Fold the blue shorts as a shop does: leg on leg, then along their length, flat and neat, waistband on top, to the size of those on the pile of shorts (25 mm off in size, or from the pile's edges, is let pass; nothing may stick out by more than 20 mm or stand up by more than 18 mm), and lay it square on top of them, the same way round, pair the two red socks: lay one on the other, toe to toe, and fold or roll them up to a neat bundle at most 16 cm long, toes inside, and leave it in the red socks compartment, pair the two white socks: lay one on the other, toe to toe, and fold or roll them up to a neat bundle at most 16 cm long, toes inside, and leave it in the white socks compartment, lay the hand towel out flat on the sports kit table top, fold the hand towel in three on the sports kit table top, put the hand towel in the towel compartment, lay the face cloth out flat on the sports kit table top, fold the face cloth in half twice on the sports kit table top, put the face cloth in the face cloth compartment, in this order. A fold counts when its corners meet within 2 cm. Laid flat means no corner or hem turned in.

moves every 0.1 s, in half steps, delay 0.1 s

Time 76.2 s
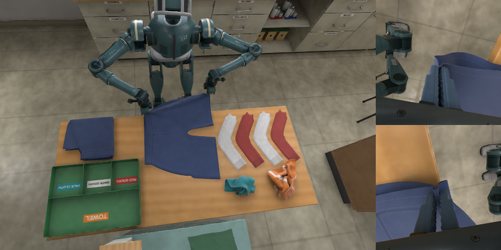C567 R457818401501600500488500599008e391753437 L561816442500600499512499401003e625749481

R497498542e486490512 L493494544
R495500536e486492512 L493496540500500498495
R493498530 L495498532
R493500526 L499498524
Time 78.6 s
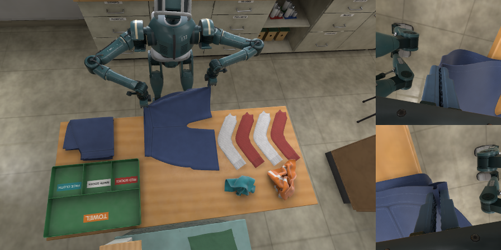C567 R456811409501600500488500599008e387749441 L561801447501600499512499401002e627744485

R501476478 L501450464
R501480476 L505452462
R501480476 L505452456
R505478474 L503452452
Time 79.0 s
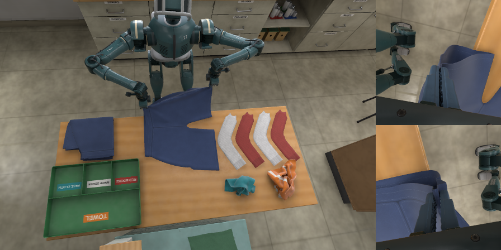C567 R456807404501600500488500599008e388748439 L562790440501600499512499401002e625740481

R503478470 L501458448
R501482470 L501462446
R501484470 L503466446
R503486468 L505468448
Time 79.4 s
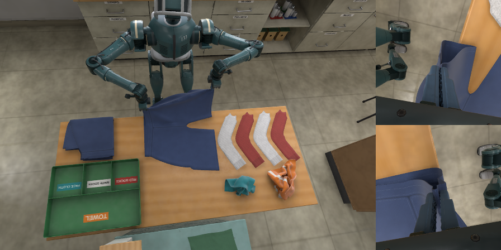C567 R456802399501600500488500599008e391746437 L562780429501600500512500401002e621736475

R505486466 L505470446e481480474
R505486464498500502500 L505472444
R503486462 L505476442
R505488462 L505480440
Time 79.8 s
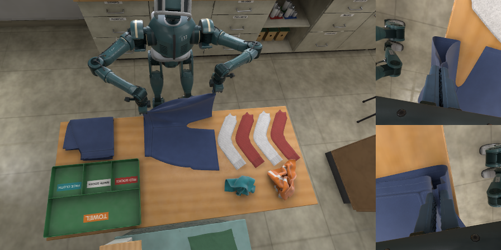C567 R457799391500600500488500599008e394745434 L563774417501600500512500401002e617733469

R503490460 L506480438
R503490458 L506482438
R501492458 L506488436
R501496462 L506494436
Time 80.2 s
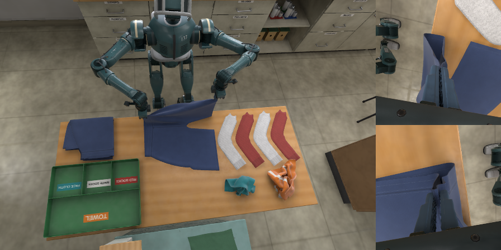C567 R458797383500600500488500599008e399744431 L564770404501600500512500401002e611731461

R503500462 L506500438
R503502462 L506502438
R503504462 L506506436
R501506460 L504506436
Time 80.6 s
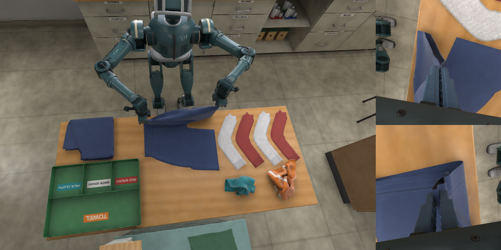C567 R458797375500600500488500599008e404744428 L565769391501600500512500401002e604731454

R501508460 L503508442
R503508464 L503508450
R503508472 L503508460
R501506478 L501506472
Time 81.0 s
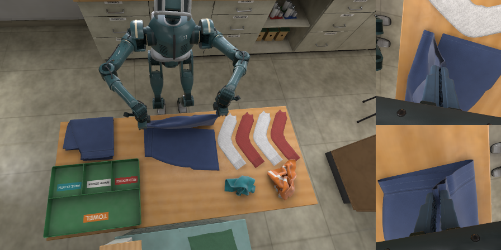C567 R459798367500600500488500599008e411745425 L566771379501600500512500401002e594731447

R500504488 L500502486
L500500496
hold
L500500500
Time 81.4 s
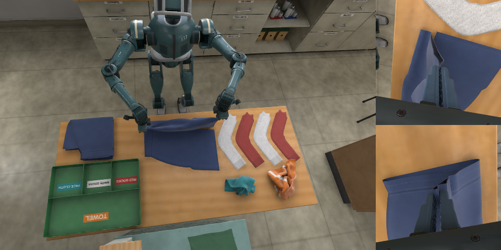C567 R459799364500600500488500599008e413745424 L566772375501600499512499401002e591732445

hold
hold
hold
hold
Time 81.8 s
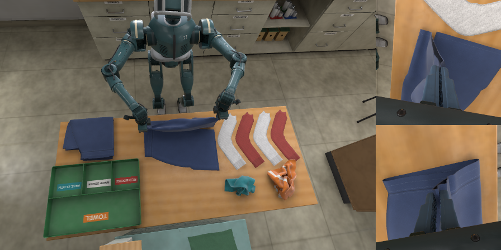C567 R459799364500600500488500599008e413745424 L566772375501600499512499401002e591732445

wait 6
R500500502 L500498502 B501499500
R500500504 L500500504 B502499500
R498500506 L498500506 B503500500
R498500508 L500500508 B504501500
R500498510 L500498512 B505500500
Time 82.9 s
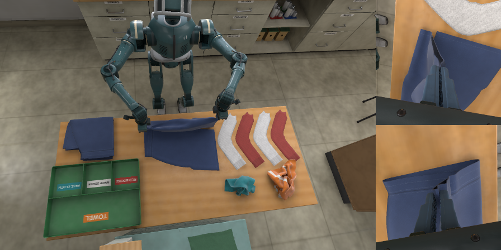C567 R459799364500600499488501599008e412745424 L566772375501600499512499401002e592732445

R498498512 L498498512 B506500500
R496500514 L498500514 B507500500
R498500516 L500500516 B508500500
R500500518 L500500516 B509500500
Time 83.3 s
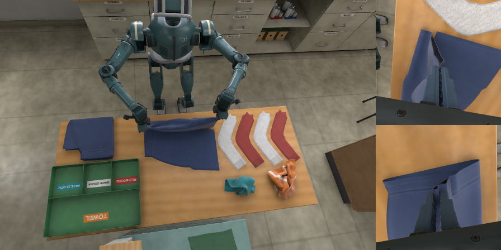C567 R459799364500600499488501599008e410745422 L566772375501600499512499401002e595732444

R498500518 L496498518e514492512 B510500500
R496500520 L497500522 B511500500
R497500522e482492510 L497500522 B512500500
R497500524 L497500524 B512500500
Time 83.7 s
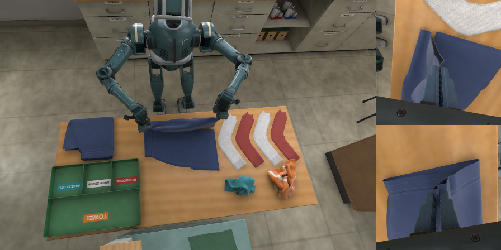C567 R459799364500600499488501599008e407745420 L566772375501600499512499401002e598731442

R497500524 L497500524 B513500500
R495500526 L497500526 B513500500
R495498528 L495500528 B514500500
R495500530 L497500530 B515500500
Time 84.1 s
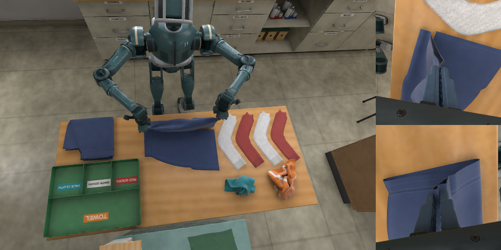C567 R459799363500600499488501599008e404744416 L566772374501600499512499401002e603731439

R495500530 L497498530 B516500500
R495500530 L497500530 B516500500
R497500530 L495500530 B516500500
R495500534 L495498532 B516500500
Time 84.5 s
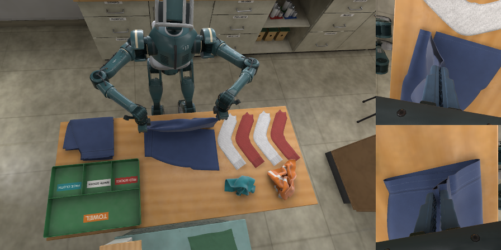C567 R459799363500600499488501599008e401744412 L566772374501600499512499401002e607731436

R495500534 L495498534 B517500500
R495500532 L497500534 B517500500
R497500534 L497500534 B518500500
R495500534 L497500534 B518500500
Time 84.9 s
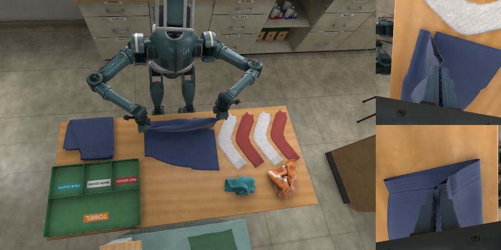C567 R459799363500600499488501599008e397745408 L566772374501600499512499401002e612732433

R495500534 L495500534 B518500500
R495500534 L495500534 B517500500
R495500534 L495500534 B517500500
R495500534 L497498536 B518500500
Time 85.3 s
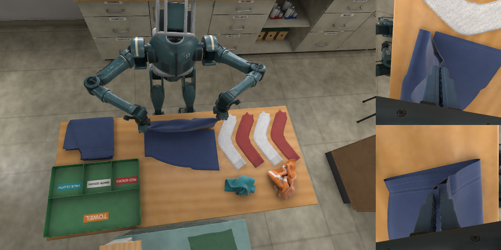C567 R459799363500600499488501599008e395745403 L566772374501600499512499401002e616732429

R495500534 L495500534 B518500500
R495500534 L495500532 B517500500
R497498534 L495500532 B517500500
R495498532 L497498534e512494518 B517500500
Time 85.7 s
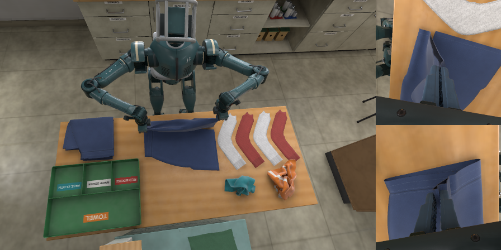C567 R459799363500600499488501599008e392745399 L566772374501600499512499401002e620732425

R495500530 L497500532 B516500500
R495500530 L497500530 B516500500
R497500530 L495500530 B515500500
R497500528 L495500528 B515500500
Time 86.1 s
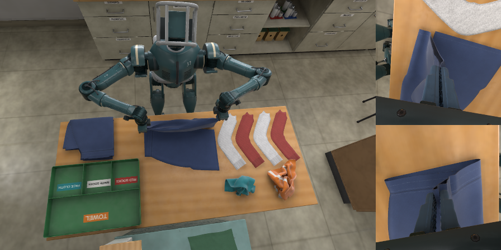C567 R459799363500600499488501599008e390745395 L566772373501600499512499401002e623732421

R495500528 L497500528 B514500500
R495500526 L497498526 B514500500
R497500526 L497498526 B513500500
R497500524e492490510 L497500524 B512500500
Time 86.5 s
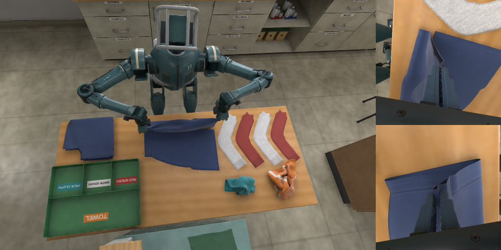C567 R459799362500600499488501599008e388745391 L566772373501600499512499401002e625732418

R497500522e494492508 L497500522 B511500500
R498498520 L498500520 B511500500
R498500520 L498498518 B510500500
R496500518 L498500518 B509500500
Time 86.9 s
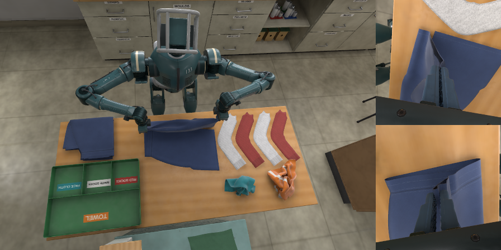C567 R459799362500600499488501599008e388744388 L566772373501600499512499401002e627732415

R498500516 L498498516 B508500500
R498498514 L498500514 B507500500
R498500512 L500500512 B506500500
R498500510 L500500510 B505500500
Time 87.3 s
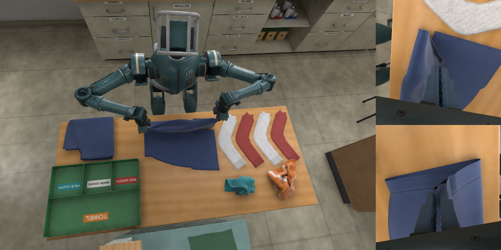C567 R459799362500600499488501599008e387745386 L566772373501600499512499401002e628732413

R500500508 L500500510 B505500500
R500500506 L500500508
B502500500
L500498502
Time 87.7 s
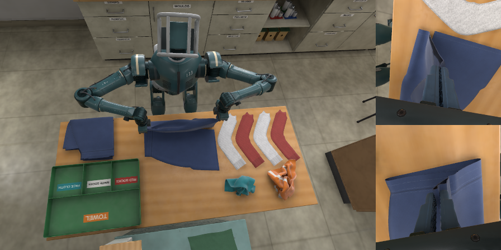C567 R459799362500600500488500599008e386745385 L566772373501600499512499401002e629733412

hold
R500500500 L500500500
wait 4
R500502492504500500500 L502504482502500500500
R502506482508500500500 L505510462506500500500
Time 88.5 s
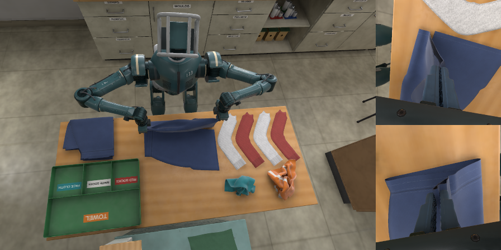C567 R459799362500600500488500599008e386745384 L566772373501600499512499401002e629732412

R505512474512500502500 L507520442508500500500
R505514470514500502500 L510528432510500502500
R503518470516500502500 L508532430510500502500
R503520472516500502500 L508536432510500500500
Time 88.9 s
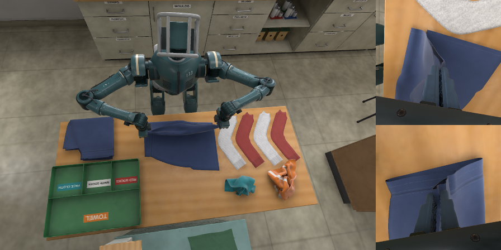C567 R460801357499600508488492599008e390746381 L568776362500600505512505401002e626734406

R505522474516500502500 L508536436508500500500
R505522476516500502500 L508538438508500502500
R503522478514500502500 L506540438508500502500e469508461
R502520480514500502500 L503544440508500500500
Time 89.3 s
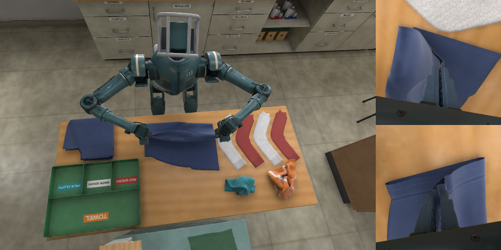C567 R461806352498598520488480597008e395748375 L569783348499599513512513402002e620738397

R502520480516500502500 L501548442508500500500
R505520478516500500500 L503554446508500500500
R505522478516500500500 L503558446508500500500
R504524482516500502500 L503558446508500500500
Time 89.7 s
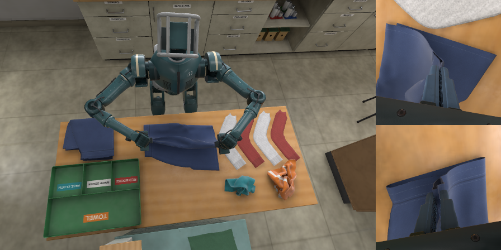C567 R461810348496595530488470595008e400750371 L570792338498598519511519403002e613741388

R504526482516500502500 L505560448508500500500
R502528482516500502500 L505560454506500502500
R500530484516500502500 L505562456506500502500
R500530486516500502500 L503562456508500500500
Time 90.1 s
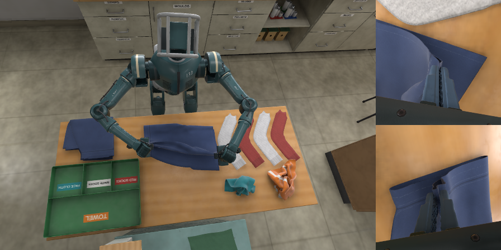C567 R462816343495590543489457590008e407754367 L571807325497596526511526404002e602748380

R502528486516500502500 L503558462508500500500
R504524486514500502500 L505552470506500500500
R504520490510500502500 L507542478504500500500
R502516494508500500500 L504532484
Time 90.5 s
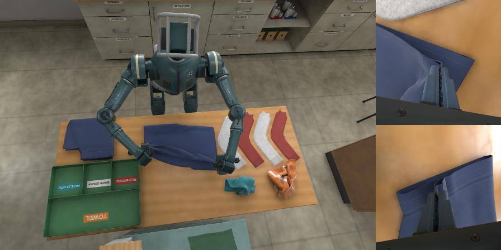C567 R463822340494584553490446584003e414758363 L571819317496595532511532406002e588755373

R500510498506500500490 L502516490502500498500
hold
hold
hold
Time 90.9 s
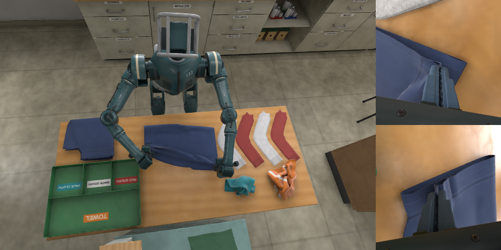C567 R463824340494582557490443581003e417760362 L572823315496594534511534407002e578759371

hold
L500500500
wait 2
R500500492 L500502498498500500500
R498502486 L498504494494500500500
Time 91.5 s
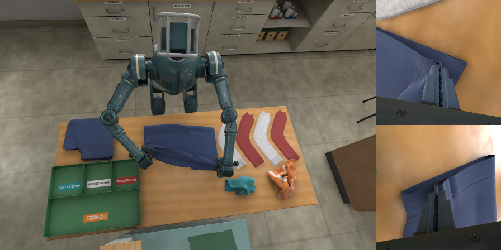C567 R463824340494582557490443582003e417760362 L572823315497594534511534407002e579759371

R500502480 L500506490492500500500
R501504478 L500506488490500500500
R501504474 L500506488490500500500
R499504474 L500506488492500500500
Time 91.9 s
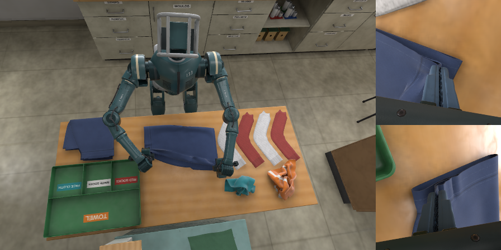C567 R463825335494582557490443581003e420760361 L572824313497596528511528405002e582758372

R500504480 L498506490494500498500
R500504486 L498506492494500498500
R500504492
hold
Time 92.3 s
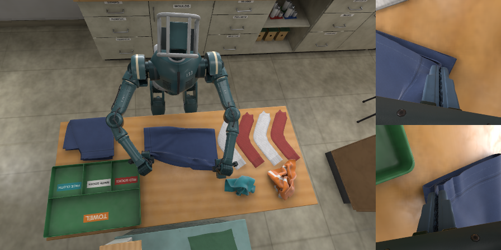C567 R463825331494582557490443581003e424761360 L571826311498597523512523403002e583758372

hold
hold
hold
R500500500500500500527 L500500500500500500528
hold
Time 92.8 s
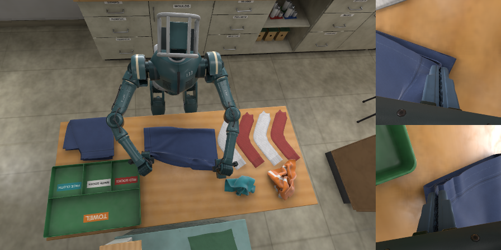C567 R463826331494582557490443581005e424761359 L571826311498597523512523403002e583758372

hold
hold
hold
hold
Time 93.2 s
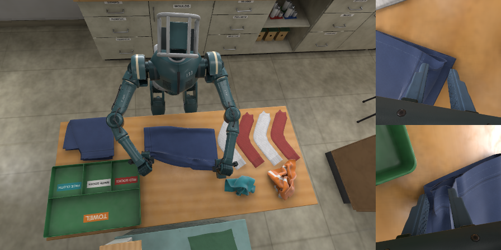C567 R463826331494582557490443581030e424761359 L571826311498597523512523403030e583758372

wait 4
R502490498492500498500 L500490500
R502480496484500498500 L500480502
R500472494476500497500e460466511 L498472504
R502472496470500495500 L498472504498500500500
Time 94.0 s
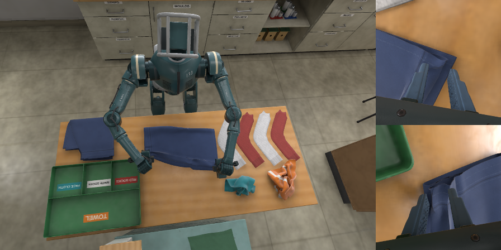C567 R463823330495586550490449586030e421759360 L571823312498597523512523403030e584757372

R502474498468500495500 L498474504492500500500
R500480502468500495500 L500480506484500498500
R500482502468500495500 L498484510482500498500
R500482504468500495500 L498484514482500498500
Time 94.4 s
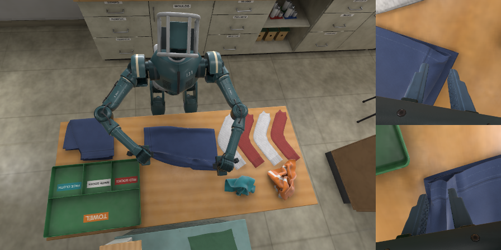C567 R463818330497596529488471595030e411753364 L571818313499599515512515402030e592753375

R500486506468500495500 L498486516482500500500
R500490508468500497500 L498486516484500500500
R498494508474500497500 L498492514488500500500
R498498506484500498500 L498498512490500500500
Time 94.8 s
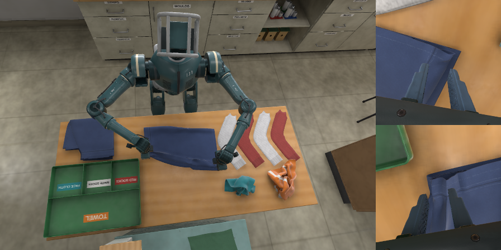C567 R463815332500600505488495599030e402750370 L570815316500600503512503401030e603750381

R498500502492500498500
hold
hold
L498500500
R500502502
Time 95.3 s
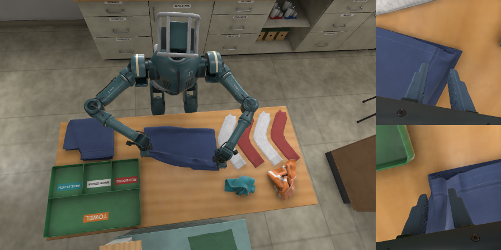C567 R463815332501600500488501599030e399750372 L570815317500600499512499401030e607749383

R500510504 L500510502
R498518506 L502520504
R498528508 L502528506500500498500
R500532508 L500532508
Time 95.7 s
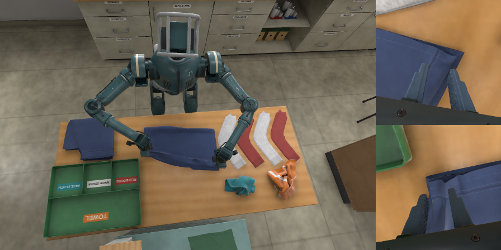C567 R463817333501600500488500599030e399751372 L571817318500600500512500401030e607750383

R500534510502502502500 L498536508
R500532510 L498536510
R500528508500500500500 L500528508
R498520504 L500516506
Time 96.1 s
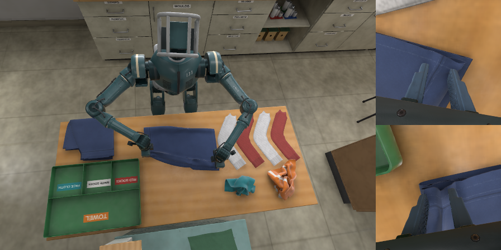C567 R463825335500600501488499599030e399754372 L570825320501600500512500401030e607754384

R498510502
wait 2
L500500500
hold
R500502500 L500502500
L500504500
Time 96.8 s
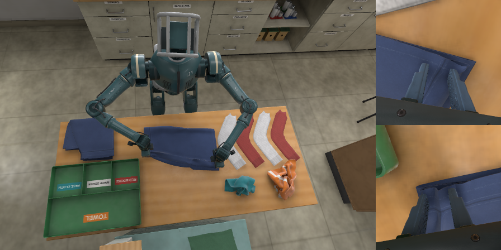C567 R463826335500600500488500599030e399755373 L570826320501600500512499401030e607754384

R500504500 L500506500
R500506500 L500506500
R500506500 L500506500
R500504500 L500504500
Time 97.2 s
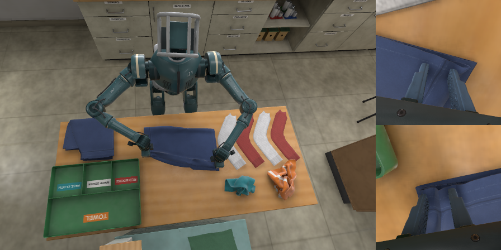C567 R463827335500600500488500599030e399755372 L570827320501600500512500401030e607755384

R500504500 L500504500
R500506500 L500504500
R500506500 L500506500
R500504500
